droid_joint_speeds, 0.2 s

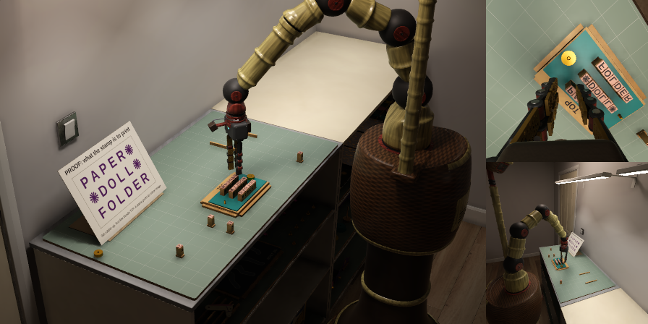R joints -33 19 35 87 0 39 163, 513 308 999, -1 0 -100, -77 64 0, 30. Torso joints 332. Base. Camera -503 2081 2228, 42 -75 -51, -87 -49 0

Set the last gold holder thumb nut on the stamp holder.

[0.01, 0.00, 0.00, 0.00, 0.00, 0.00, -0.01, 0.78, 0.000, -0.033, 0.182, 0.00]
